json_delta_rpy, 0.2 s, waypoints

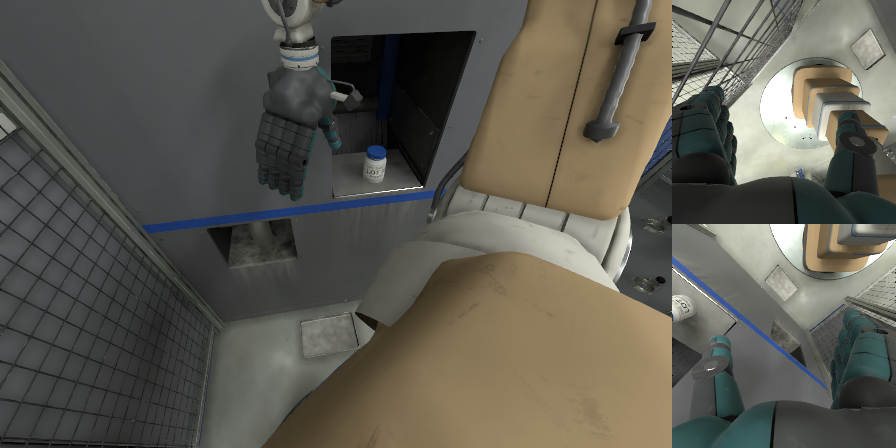R 379 -418 1139, 0 0 -100, 0 100 0, 156, tips 0 -96 181, 43 93 184, 14 93 184, -14 93 184, -43 93 184. L 282 337 1059, 0 0 -100, 0 -100 0, 156, tips 0 97 180, 43 -93 183, 14 -93 183, -14 -93 183, -43 -93 183. Camera 63 -66 1452, 38 -55 -74, -82 -57 0

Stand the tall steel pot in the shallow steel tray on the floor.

{"left": {"thumb": {"thumb_x": 0.0, "thumb_y": -1.0, "thumb_z": 0.0}, "index": {"index_x": 0.0, "index_y": -7.0, "index_z": -4.0}}}
